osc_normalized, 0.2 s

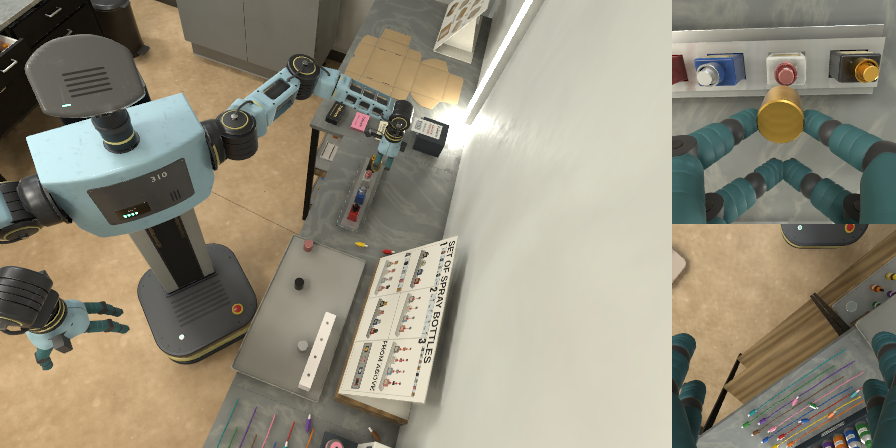R 357 -201 399, 0 0 -100, 0 100 0, 112, tips 19 -66 131, 19 66 131, -19 66 131, -19 -66 131. L 135 706 159, 1 -2 -100, -61 79 -2, 22, tips 18 17 131, 19 -21 131, -19 -6 127, -19 5 127. Base. Camera 711 15 1198, -37 35 -86, 51 85 13

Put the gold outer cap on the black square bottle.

[0.000, 0.000, 0.000, 0.000, 0.000, 0.000, -1.00, 0.000, 0.000, 0.000, 0.000, 0.000, 0.000, 0.000, 0.000, 0.000, 0.000, 0.000, 0.000, -0.176, 0.163, -0.054, 0.003, 0.004, 0.001, 0.86, 0.000, 0.000, 0.000, 0.000, 0.000, 0.000, 0.000, 0.000, 0.000, 0.000, 0.000, 0.000, 0.000, 0.000, 0.000]
